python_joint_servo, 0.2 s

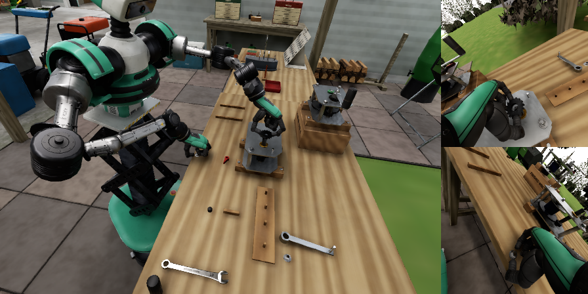R joints 74 58 -96 135 36 -54 50, 363 -64 848, 0 0 -100, 76 65 0, 14, tips 17 27 106, 17 67 108, 7 44 75, -10 40 67, -22 39 60. L joints 88 18 -77 82 50 -78 77, 610 -29 1002, 1 -22 -97, -98 -17 3, 22, tips 16 -21 107, 17 -71 108, 6 -45 63, -10 -43 56, -22 -42 51. Torso joints 257. Base. Camera 662 -687 1447, -24 74 -62, 93 35 5
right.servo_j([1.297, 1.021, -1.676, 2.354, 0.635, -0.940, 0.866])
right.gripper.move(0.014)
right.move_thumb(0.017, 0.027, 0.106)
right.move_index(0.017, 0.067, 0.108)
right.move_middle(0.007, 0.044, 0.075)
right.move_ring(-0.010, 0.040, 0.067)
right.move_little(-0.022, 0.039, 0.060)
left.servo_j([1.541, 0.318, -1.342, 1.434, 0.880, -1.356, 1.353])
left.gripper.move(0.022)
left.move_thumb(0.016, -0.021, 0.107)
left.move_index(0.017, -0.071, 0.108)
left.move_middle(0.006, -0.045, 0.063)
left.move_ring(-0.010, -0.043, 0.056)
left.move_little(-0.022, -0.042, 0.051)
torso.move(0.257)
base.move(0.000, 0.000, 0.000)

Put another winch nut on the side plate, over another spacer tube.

right.move_thumb(0.017, 0.026, 0.106)
right.move_middle(0.007, 0.043, 0.075)
right.move_little(-0.021, 0.040, 0.059)
left.servo_j([1.533, 0.318, -1.342, 1.432, 0.878, -1.349, 1.353])
left.gripper.move(0.007)
left.move_thumb(0.017, -0.028, 0.104)
left.move_index(0.018, -0.064, 0.105)
